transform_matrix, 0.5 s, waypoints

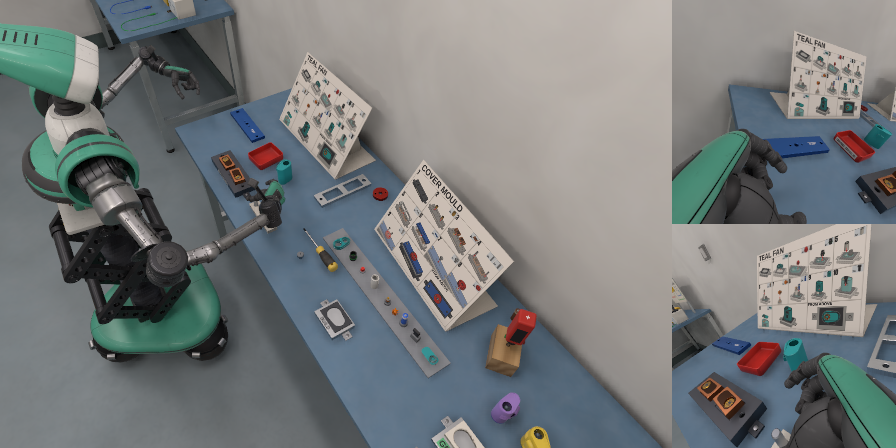R 456 -228 103, -28 77 -57, 94 35 2, 51, tips 15 2 125, 14 92 126, 7 44 74, -10 40 66, -22 39 59. L 442 368 129, -7 -81 -58, -100 8 0, 30, tips 15 -16 125, 16 -78 125, 6 -44 74, -10 -40 66, -22 -39 60. Base. Camera 105 -1268 1237, 34 54 -77, 85 -52 1
right matrix: -0.209 0.938 -0.275 0.456 0.532 0.345 0.773 -0.228 0.821 0.015 -0.571 0.103; gripper: 0.051; thumb: 0.015 0.002 0.125; index: 0.014 0.092 0.126; middle: 0.007 0.044 0.074; ring: -0.010 0.040 0.066; little: -0.022 0.039 0.059
left matrix: -0.041 -0.997 -0.065 0.442 -0.576 0.077 -0.814 0.368 0.816 0.004 -0.577 0.129; gripper: 0.030; thumb: 0.015 -0.016 0.125; index: 0.016 -0.078 0.125; middle: 0.006 -0.044 0.074; ring: -0.010 -0.040 0.066; little: -0.022 -0.039 0.060
base: 0.000 0.000 0.000

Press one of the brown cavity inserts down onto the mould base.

right matrix: -0.166 0.961 -0.223 0.452 0.543 0.277 0.793 -0.277 0.824 0.011 -0.567 0.077; thumb: 0.015 0.001 0.124; ring: -0.010 0.040 0.065; little: -0.021 0.039 0.059
left matrix: -0.040 -0.997 -0.066 0.442 -0.576 0.077 -0.814 0.368 0.816 0.005 -0.578 0.128; ring: -0.010 -0.040 0.067; little: -0.021 -0.039 0.060
